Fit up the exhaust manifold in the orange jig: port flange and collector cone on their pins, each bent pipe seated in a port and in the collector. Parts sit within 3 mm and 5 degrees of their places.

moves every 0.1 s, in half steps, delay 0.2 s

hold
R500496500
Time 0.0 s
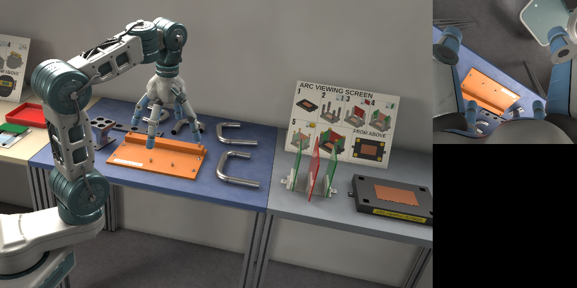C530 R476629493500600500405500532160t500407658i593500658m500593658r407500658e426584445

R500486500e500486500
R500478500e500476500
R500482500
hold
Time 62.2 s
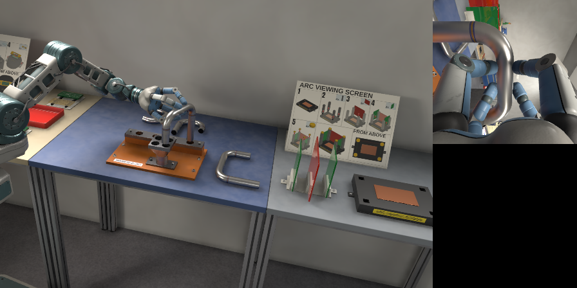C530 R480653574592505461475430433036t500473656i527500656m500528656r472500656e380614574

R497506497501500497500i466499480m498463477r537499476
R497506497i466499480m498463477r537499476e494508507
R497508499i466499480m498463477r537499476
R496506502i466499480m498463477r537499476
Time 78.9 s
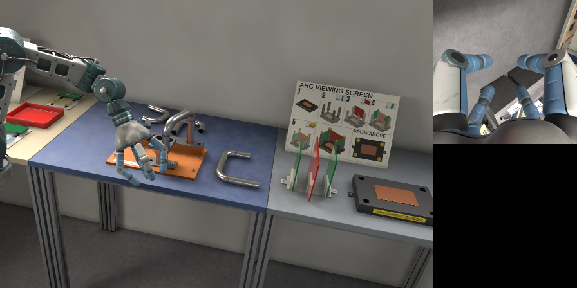C530 R467663480547579460521446419061t500460658i540500657m500540658r460500658e373585495

B500500417
B500500417
B500500418
B500500420
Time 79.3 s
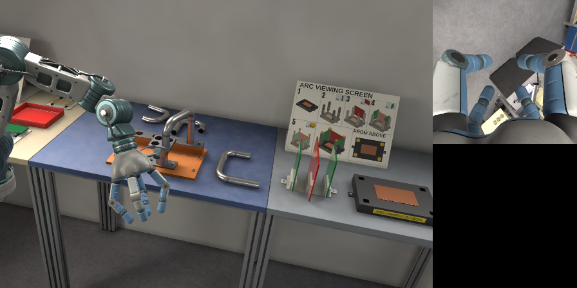C530 R469663438535579449499446416061t500460658i540500657m500540658r460500658e382585478

B500500423
B500500425
B500500428
B500500432
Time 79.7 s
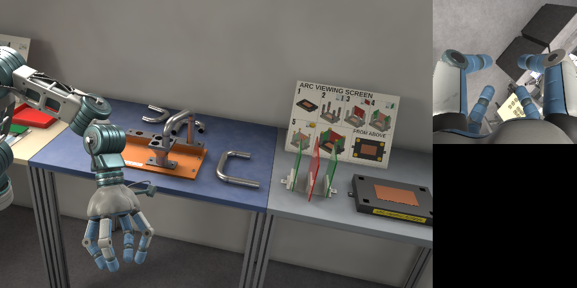C530 R461663400521579442479446419061t500460658i540500657m500540658r460500658e387585458

B500500436
B500500440
B500500445
B500500451
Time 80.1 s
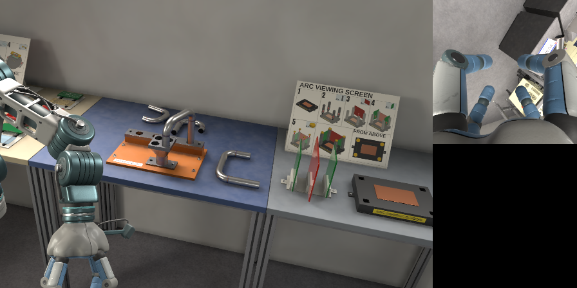C530 R447663369509579439462446425061t500460658i540500657m500540658r460500658e387585442

R501498502 B500500456
B500500461
B500500467
B500500474
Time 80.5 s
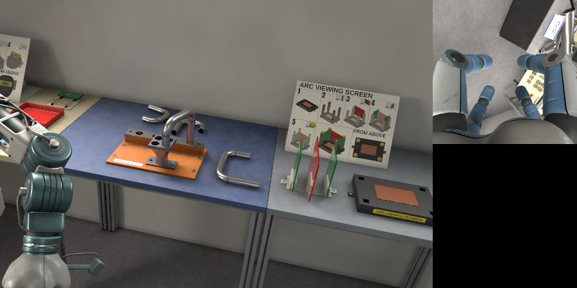C530 R434663350500579438452446431061t500460658i540500657m500540658r460500658e384585430

R501500502 B500500480
B500500486
R503500501 B500500492
B500500499
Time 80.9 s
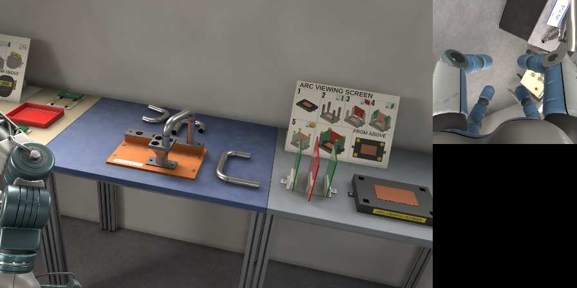C530 R426663340495579439447446435061t500460658i540500657m500540658r460500658e382585423

B503500507
B508500516
B513500525
R503502501 B516501533
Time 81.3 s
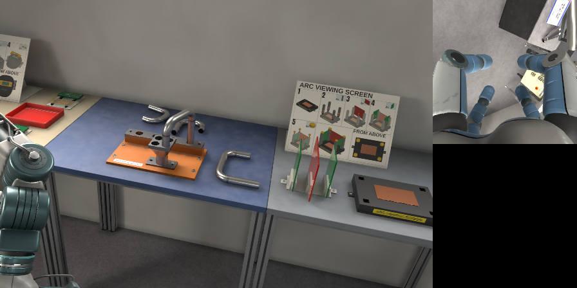C530 R427663341495579438447446435061t500460658i540500657m500540658r460500658e383585422

B520501540
R502500504 B524501546
B528501551
B531502558
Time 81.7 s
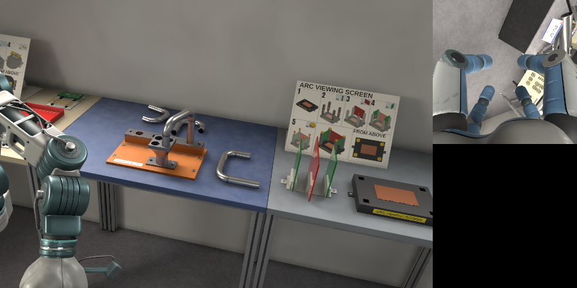C530 R446663352502579438454446430061t500460658i540500657m500540658r460500658e392585428

B534502565
B536502568
B538503571
B540503576
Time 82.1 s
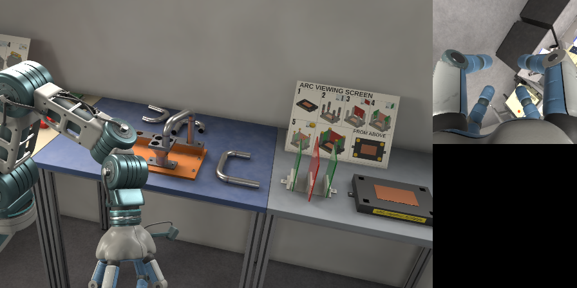C530 R476663376514579440468446422061t500460658i540500657m500540658r460500658e408585440

R502498504 B541503577
B542503578
B543503580
B542504580
